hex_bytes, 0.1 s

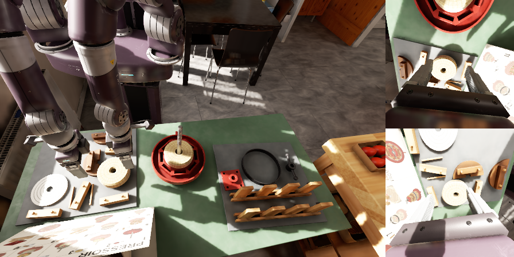R -315 596 285, 1 100 1, -23 0 97, 78. L -173 594 321, 1 100 0, 23 0 -97, 78. Base. Camera 760, 7 80 60, 100 -9 0

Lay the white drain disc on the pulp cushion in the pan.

9057FD8668128018322AF6F582D8637F980282D2B9800800800
